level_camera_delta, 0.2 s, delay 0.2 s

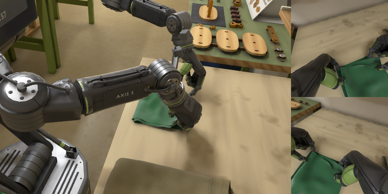R 133 550 606, -17 88 44, 95 27 -16, 13, tips 15 27 124, 15 66 125, 6 44 74, -10 41 66, -21 39 60. L 166 553 734, -31 88 -36, -95 -27 16, 13, tips 15 -27 125, 15 -66 125, 7 -44 74, -10 -40 66, -21 -39 60. Base. Camera 1383, 4 62 78, 100 -6 0

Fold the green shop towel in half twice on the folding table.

R524502494497500486501t500500500i500500500m500500499r500500500l500500499 L522499498497500485501t500500500i500500500m500500499r500500500l501500500 B500500500
